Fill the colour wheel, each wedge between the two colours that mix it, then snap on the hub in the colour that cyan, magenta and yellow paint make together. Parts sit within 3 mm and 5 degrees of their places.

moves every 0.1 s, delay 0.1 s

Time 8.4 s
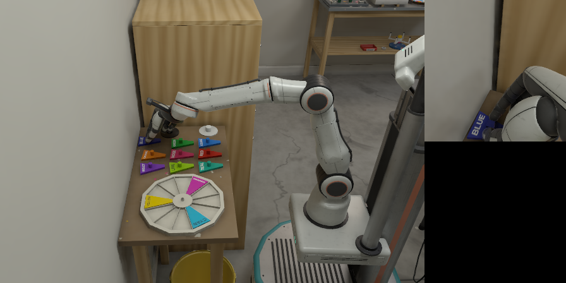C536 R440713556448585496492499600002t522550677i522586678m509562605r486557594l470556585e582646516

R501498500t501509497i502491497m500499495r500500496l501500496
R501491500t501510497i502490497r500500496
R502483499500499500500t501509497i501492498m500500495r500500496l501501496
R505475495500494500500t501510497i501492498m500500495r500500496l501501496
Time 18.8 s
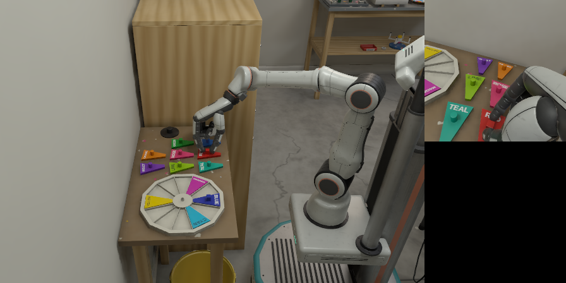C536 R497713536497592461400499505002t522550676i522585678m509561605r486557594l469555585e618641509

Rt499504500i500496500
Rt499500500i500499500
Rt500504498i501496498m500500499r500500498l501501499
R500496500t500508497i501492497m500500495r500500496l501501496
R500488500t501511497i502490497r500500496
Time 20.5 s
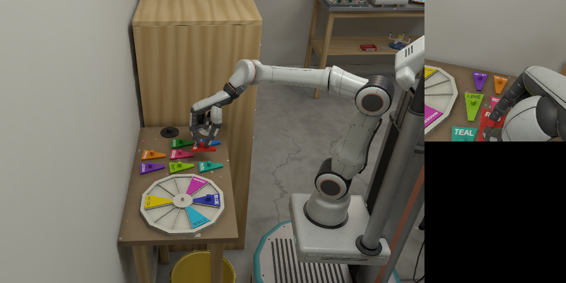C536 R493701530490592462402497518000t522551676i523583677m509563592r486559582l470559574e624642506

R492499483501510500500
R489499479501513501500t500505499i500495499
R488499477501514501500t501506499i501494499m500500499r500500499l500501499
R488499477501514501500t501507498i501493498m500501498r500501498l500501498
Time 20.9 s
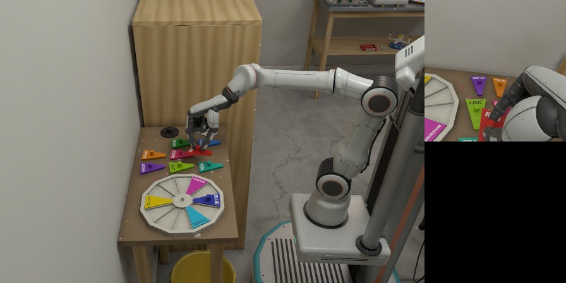C536 R488701522484592465406497534000t522552676i522583678m510563593r486560583l470558575e630643507

R488500477501514502500t501508498i501492498m500501497
R489500478501513502500t501509497i501491497r499501498
R489499479501512501500l500500499
R488499477501513501500t501510497i502490497
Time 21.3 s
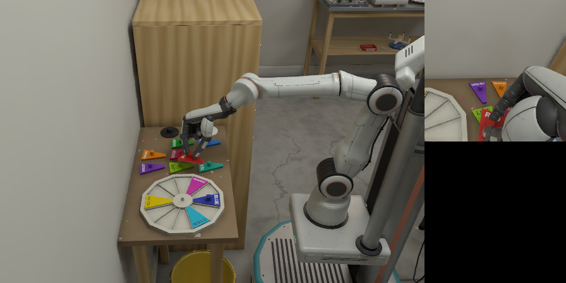C536 R483701514476592469414495550000t522552676i522583678m510564590r486561581l469559573e632643510

R486500476501514501500
R484501472501516501500r500501499
R483501469502519501500
R482504468502520501500
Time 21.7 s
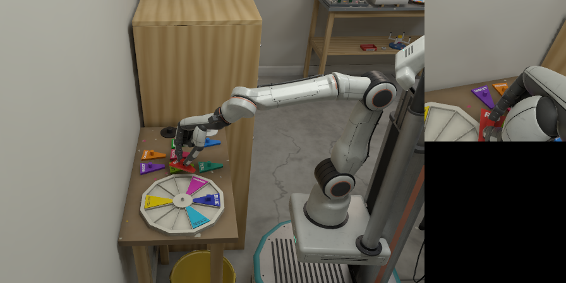C536 R476701502468592478429493570000t522552676i523582678m510564590r485561580l469559573e622641515

R481508467502519501500
R485513474501515501500
R491515485500508500500
R497512496500503500500
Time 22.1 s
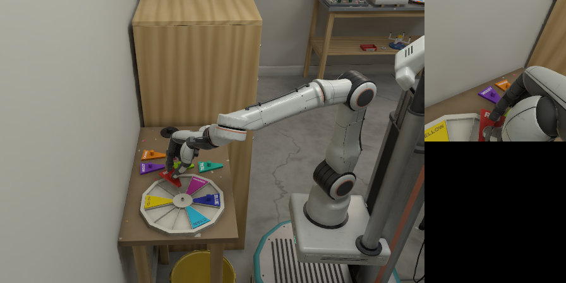C536 R468704490462592489450489586000t522552676i523582678m510564590r486561579l469559572e607641510

R500505501
Rt501507498i500494498m500500499
R501499501t501504499i500497499m499500500r500500501
Rm500499502r500499502l501500502
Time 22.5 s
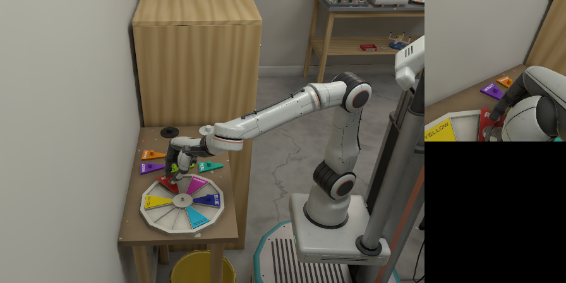C536 R468707489462592490451489586000t522552676i523583678m510564590r486561579l469559572e606641510

Rm500499503r500499502l501499502
Rm500499503r500499502l501499502
R501499501
hold
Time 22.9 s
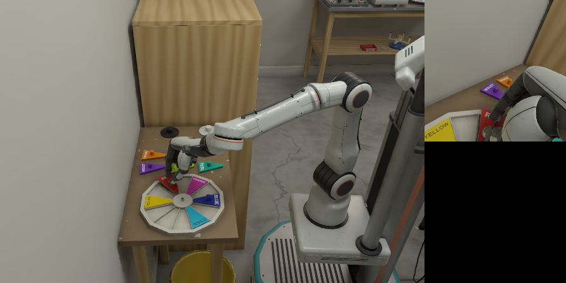C536 R468707489462592490451489586000t522552676i523584678m509562593r486560583l469558575e606641510

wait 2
R502500502500498504500
R503501502500496507500
R503504501500497505500i500495499m500500501
R502506500t501506498i501493498m500501500
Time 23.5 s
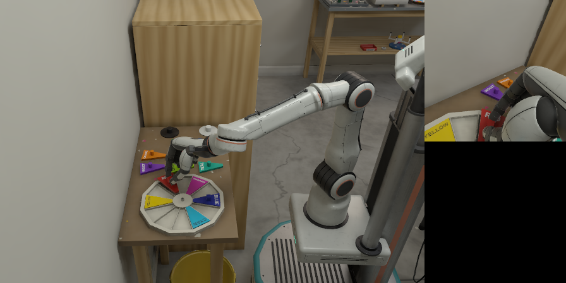C536 R468707490458590489449487585000t522552676i523584678m509562593r486560583l469558575e609641512

R501505499499500500500t500504499i500495498m500501499r500500499l501501499
R502503498498500499500t500503499i500497499m500500499
R501503500495500496500t500501500i500499500m500499500r499500500l500500501
R499504503492500495500t500499500i500501500m500499501r500500501l500499501
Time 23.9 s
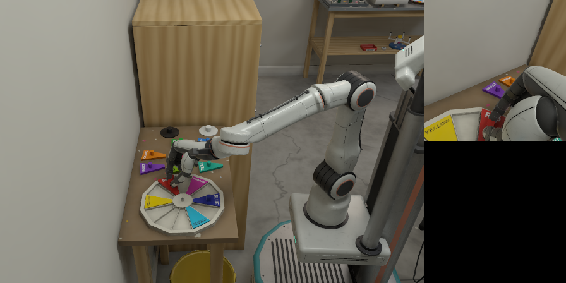C536 R469709489457590487448487585000t522552676i522583678m509563592r486560582l470559574e610641512

Ri500501500
R500500502498500499500t500498500i500502500
Rt500497500i500503500
Rt499496500i499503500
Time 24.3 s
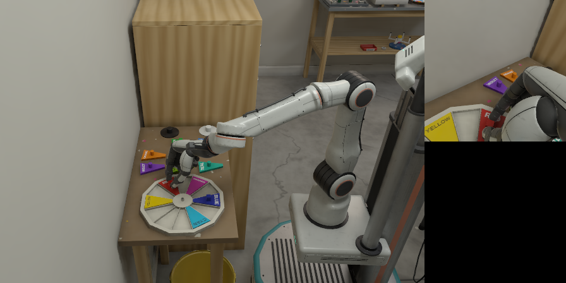C536 R468710489462590480448496585002t523550676i522585678m510562593r486560583l469558575e610641512

R501499500
R501492500t499497500
R501485503500501500500t500495500i500502500m500500501r500500501l500500501
R502479518499504501500t500495500i500504500m500498505r500499503l501498503
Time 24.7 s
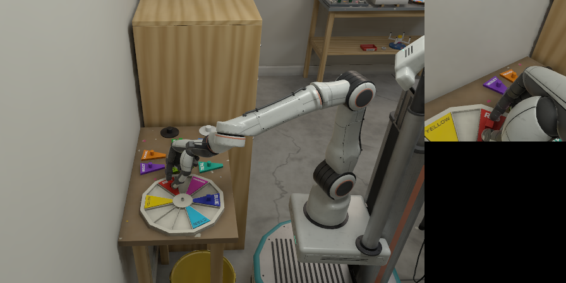C536 R468709489462590480448496585007t522547676i522587678m510562593r486560583l469558575e610641512

R503479536498507502500m500497506r499501505l501497504
R504484552498511504500t499498500m499498505r499501505l501497504
R505493561498513504500m499500503r500500503l501500502
R506498564498514504500m500500503r500500503l501500503
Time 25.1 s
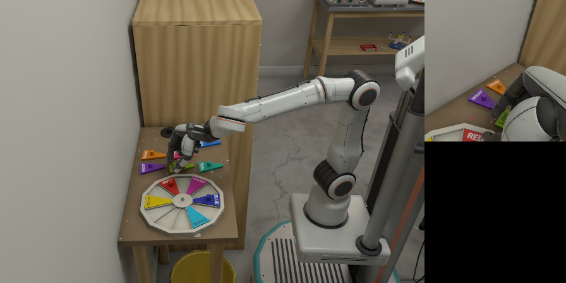C536 R470701507456588483459497591012t522542676i522591678m509560600r485560589l470554580e616641513

R506500563498515504500i499500500m500500503r500499502
R506501563499515505500m500501503r500499502l500500502
R506503563499515505500l500501502
R506506555500513504500m500501502r500499502
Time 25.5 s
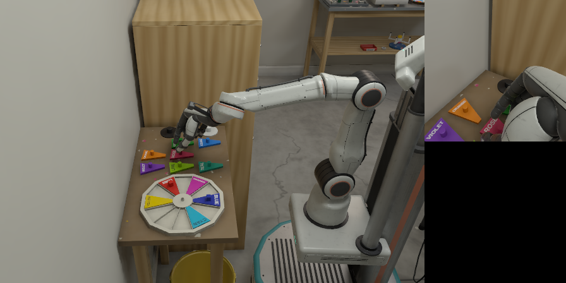C536 R472701534447584489479499598013t521542676i521592678m509560603r486559591l470554583e619641513

R505511548500511503500m500501502
R503514531501508502500m500501502r500499501
R501514515501505501500r500499501
R501509505r500499501
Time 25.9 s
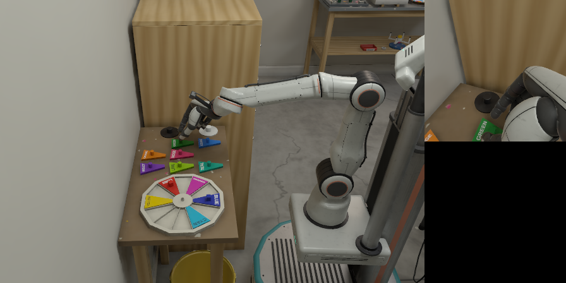C536 R473706552443582495492500600014t521541676i521592678m509561605r486558593l470555584e618641512

hold
hold
hold
R500500500
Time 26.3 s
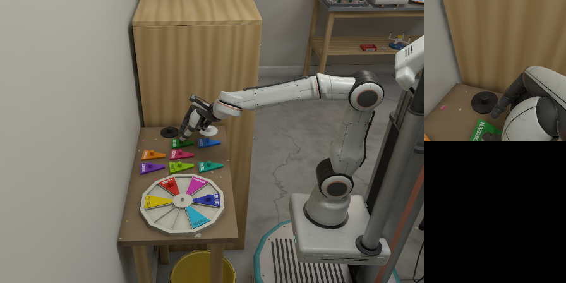C536 R473707553443582497493499600014t521541676i521592678m509561606r486557594l470555584e617641512

hold
R500500500
hold
R500500499
hold
R500499500
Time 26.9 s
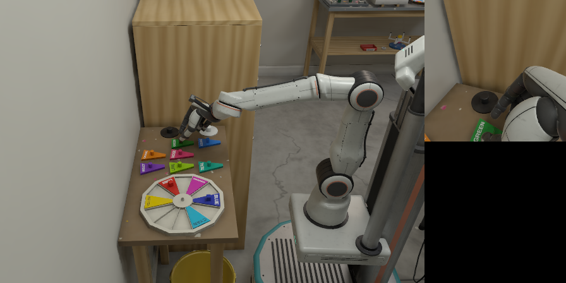C536 R473707552443582497493499600014t521541676i521592678m509561606r486557594l470555584e617641512

hold
R500502501
R501506501500499501500
R501509501t500504500i501495500
R501510501
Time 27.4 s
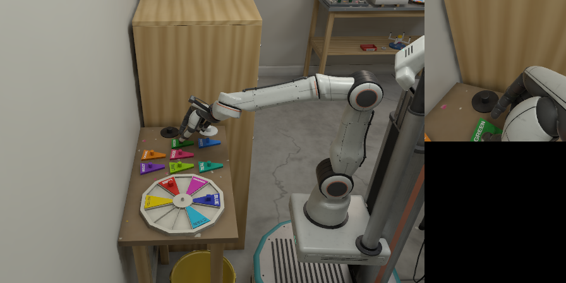C536 R473709553442582496492499600014t521542676i521592678m509561606r486557594l470555584e617641512

R500508500i501495500
R501505500t500503500i500495500
Ri500495500
R500500501t500503501i500495500
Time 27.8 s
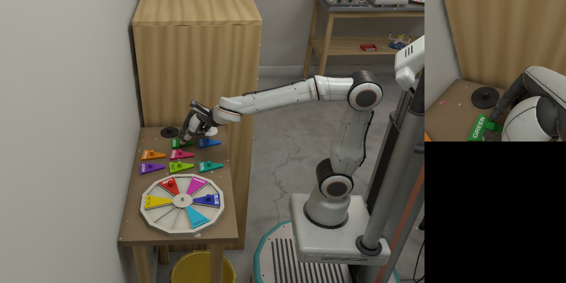C536 R473712553442582496492499600005t522546676i522584678m509561606r486557594l470555584e617641512

Rt500503500i501495500
Rt500504500i501495500
R501499500t500502499i500497499
Rt500507498i501494497m500500497r500500498l501500499
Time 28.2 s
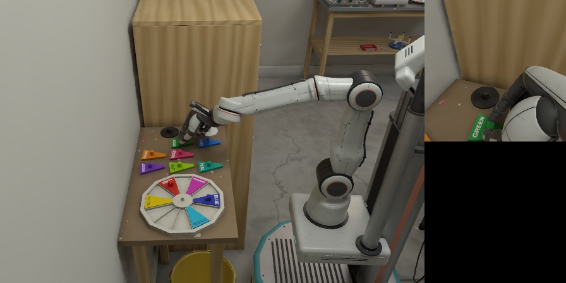C536 R473712553442582496492499600002t522548677i523580679m509561606r486557594l470555584e616641512

Rt501511497i502490496m500499495r500500496l501501496
R501499500t501512497i502489497r500500496
Rm500500495r500500496l501501496
Ri501489496m500500495r500500496l501501497
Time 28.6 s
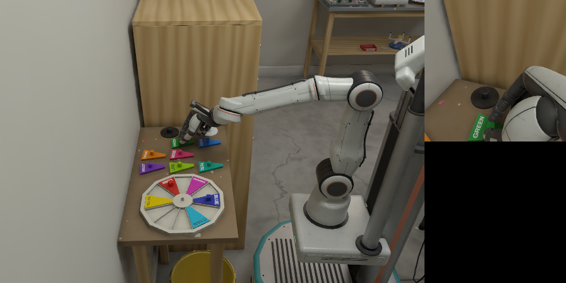C536 R473712553442582496492499600000t521549676i523580678m509561601r486557590l470556581e617641512

Rm500500495r500501496l501501497
Rm500500496r500501496l500501497
R501498500m500500496r500501496l500501497
R501491499i502490497m500500496r500501496l500501497
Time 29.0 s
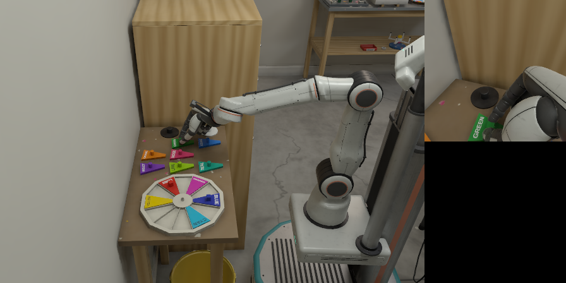C536 R473712553442582496492499600000t521549677i523579678m509561595r486558585l470558577e617641512

R500483497500499500500
R499477487500496500500t502511497m500501497r499501497l500501498
R499474476499493501500
R500480475499493501500t502510497m500502498r499502498
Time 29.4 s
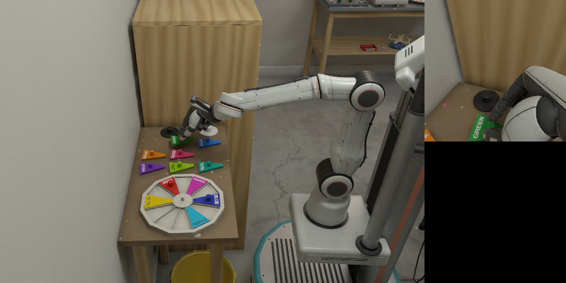C536 R473705549442581494488499599000t521550676i523580678m510562591r486559581l469559573e620641512

R500490482500494500500
R499496490
hold
hold
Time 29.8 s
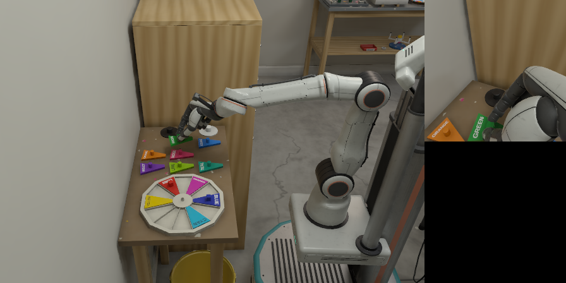C536 R472700541443581490482499598001t522550676i523580678m510564589r485560580l469559573e622641512

hold
R501500500499500501500
R501499499
R500498494500498500500
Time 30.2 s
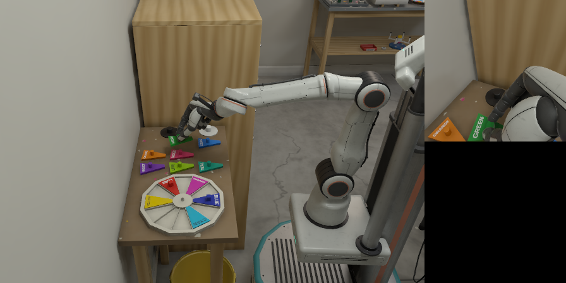C536 R473701541442581490482499598001t522550676i523580678m510564589r485560580l469559573e622641512

R500498487500496500500
R499498475500492501500
R499499463499489501500
R498500452498486501500
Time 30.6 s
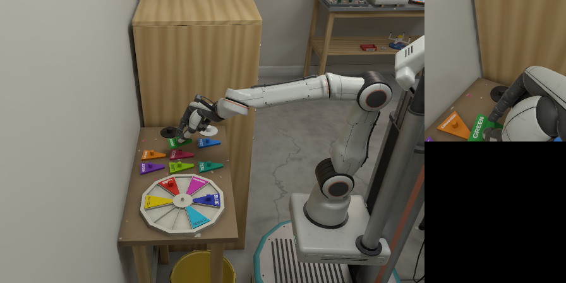C536 R472700533443580485473499596001t522550676i523580678m510564589r485560580l469559573e625642513

R498500446498484502500
R498499443498483502500
R498499443498483502500
R497500443498482501500
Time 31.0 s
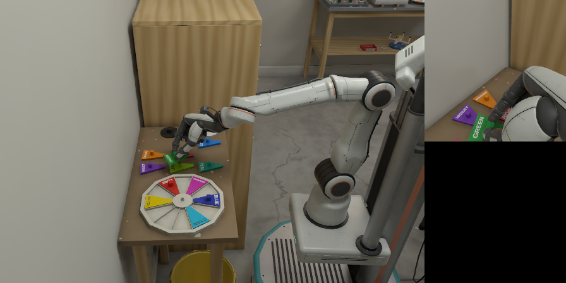C536 R471700509446579471452500588001t522550676i523580678m510564589r485560580l469559572e626642515

R497500442497482501500
R497500442497482501500
R497500443497483501500
R497501443497483501500
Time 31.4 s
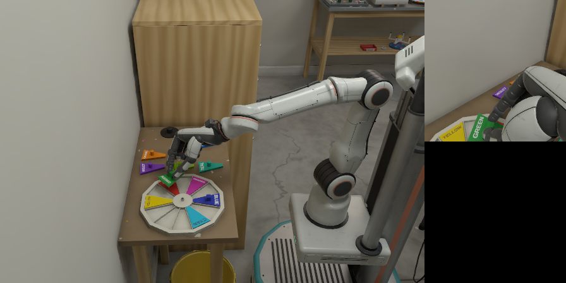C536 R470700482454577456432501573001t522550676i523580678m510564589r485560580l469559573e623641516

R497503445497483501500
R497508450497484501500
R498511459497487501500
R499513476498492501500
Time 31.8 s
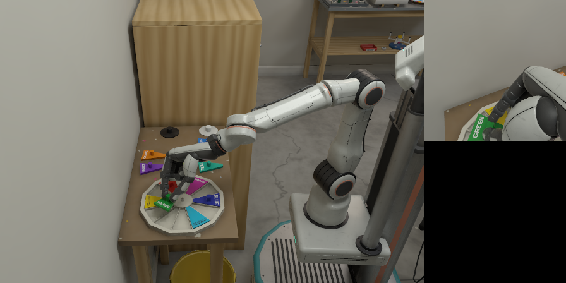C536 R469702461464576446418501557001t522550676i523580678m510564589r485561580l469559573e617641515

R500512490498496501500
R500508497
hold
R501500501
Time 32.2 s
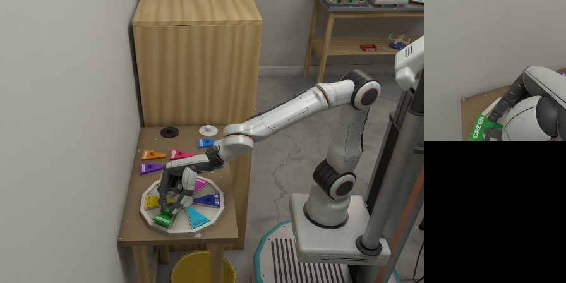C536 R468707454467575442414501551001t522550676i523580678m510564589r485561580l469559573e614641513

hold
Rt503510497
hold
R500499501
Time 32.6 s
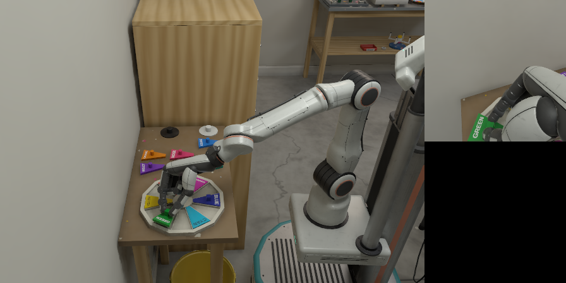C536 R468707454467575442414502551001t522550676i523580678m510564589r485561580l469559572e614641514

hold
hold
hold
R501500502502499501500
R501501502503499502500
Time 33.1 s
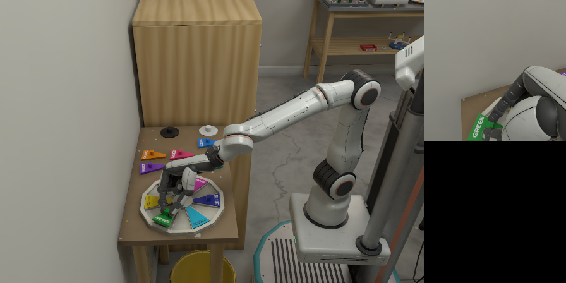C536 R468707454467575442414501551001t523550676i523580678m510564589r485561580l469559572e614641513

R501503501
R501505501501500500500
R501505503502500499500
R502503504503500499500t501508498i501492497
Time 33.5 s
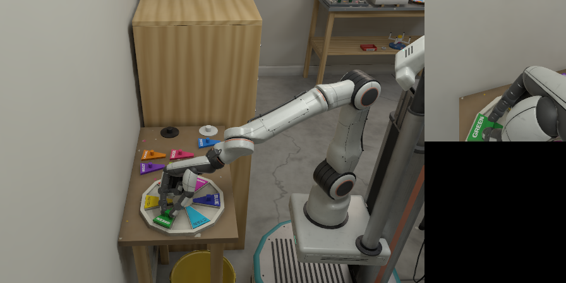C536 R468709455467577445413499550001t523550676i523580678m510564589r485561580l469559572e614641513

R501502501505500498500t500503499i500497499
R499502498507500496500t500499500i500501500
R499502499506500497500t500499500i500501500
Rt500498500i500502500
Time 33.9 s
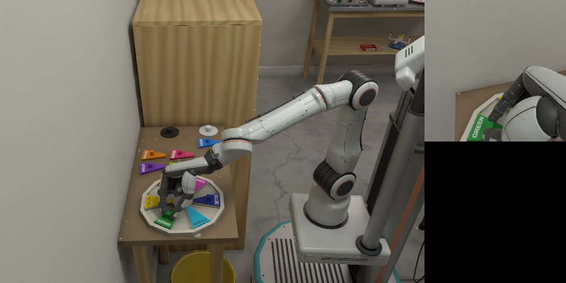C536 R468710455470582451413498550003t522548677i523581678m510564589r485561580l469559573e612641513

Rt500498500i500502500
Rt500496500i499506500m500499502r500499502l500499502
Rm500500503r501496504l500500504
Rt499499500m499499510r500498508l501497507
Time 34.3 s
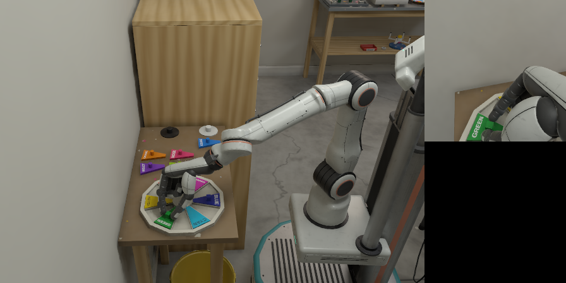C536 R468711455470582452413498550008t522545677i523585678m510563591r485559581l469559574e611641512

Rt499501500m499499506r500499506l501499504
R500498500m500497507r500500504l501497505
R500496500m500498505r500500503l501498504
R501490500m500499505r500500503l501498504
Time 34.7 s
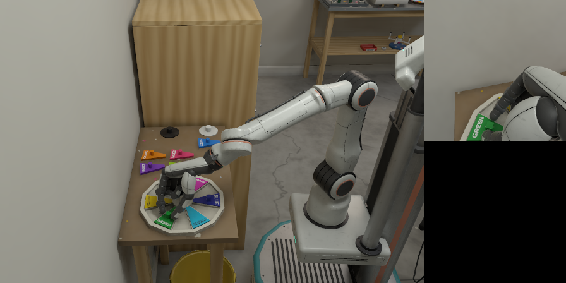C536 R468710455470582452413498550008t522545677i522588678m509560600r486557589l469556581e611641512

R500484506500501500500t500496500i499503500r500500503l501500503
R496479519499503500500m500501502r500500503
R492481533499506500500m500501502
R488486546499509500500m500501502
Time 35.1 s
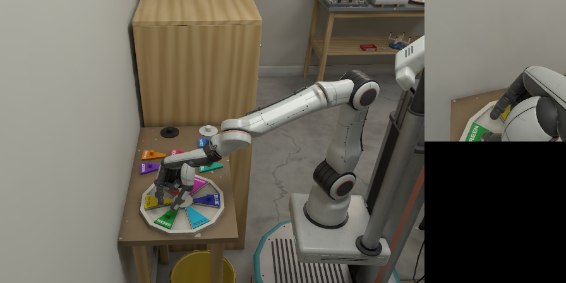C536 R467704460469582452415498553013t521541677i522590678m509561604r486557593l470555584e613641513

R487492553499511501500r500500501
R486497557499511501500
R486500559499511501500
R485501558499512501500
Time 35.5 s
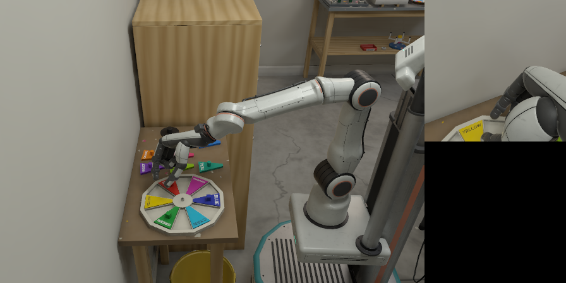C536 R461700484461581455424499565014t522541677i522591679m509561605r486557594l470555585e614641513

R485501558500513502500
R486500557500512502500
R486500557500512501500
R485501558500512501500
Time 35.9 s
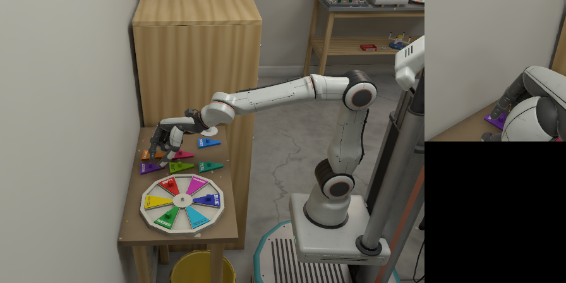C536 R453701512452579462438499578014t522541677i522591679m509561605r486557594l470555585e610641513

R486505554500512502500
R488509548500511502500
R492512535500508501500
R496514520501505501500
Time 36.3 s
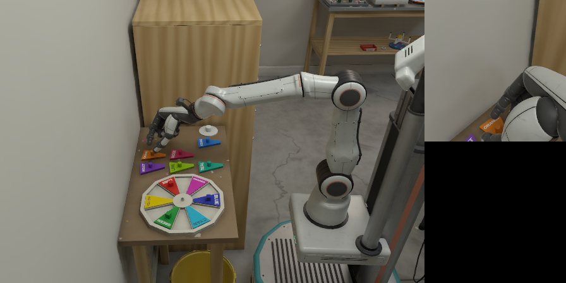C536 R448704532446578468449500586014t522541677i522591679m509561605r486557594l470555585e604641514

R499511508
R500506503
R500501501
hold
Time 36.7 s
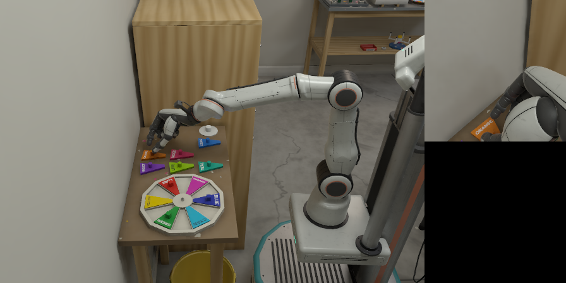C536 R447707535445578470451499587014t522541677i522591679m509561605r486557594l470555585e603641514

hold
hold
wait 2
R501498499
hold
